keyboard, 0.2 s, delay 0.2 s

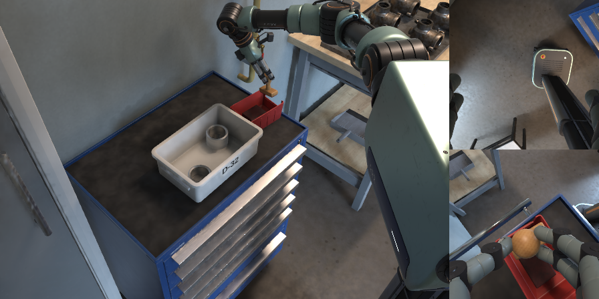R 142 844 1081, 51 86 0, 18 -11 -98, 20, tips 0 -19 145, 12 18 146, -12 19 146. L 96 599 62, 0 100 0, -3 0 100, 126, tips 0 75 145, 12 -74 147, -12 -74 147. Camera 1009, 1 75 67, 100 -1 0

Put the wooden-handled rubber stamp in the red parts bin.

R> d3 f21 s3 i2 j2 x15
